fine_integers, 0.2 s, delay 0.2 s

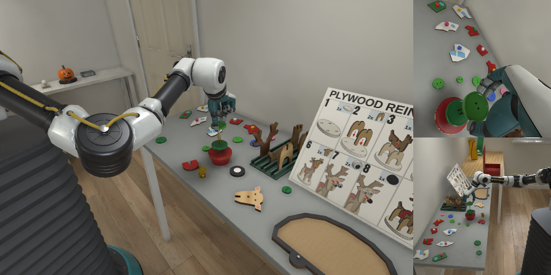R 487 -483 935, 1 -1 -100, 96 27 1, 49, tips 15 13 124, 24 77 126, 6 76 125, -10 41 62, -21 39 57. Base. Camera -139 -858 1297, 72 49 -50, 53 -85 -8
48660,-48256,93538,18909,24914,-45,4867,1487,1283,12445,2384,7685,12563,601,7614,12540,-1029,4093,6233,-2110,3933,5679,0,0,0

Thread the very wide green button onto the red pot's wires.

48678,-48216,92809,18899,24906,-116,3413,1497,1538,12431,2370,7522,12551,601,7550,12511,-1048,4116,6204,-2148,3926,5754,-6,7,4
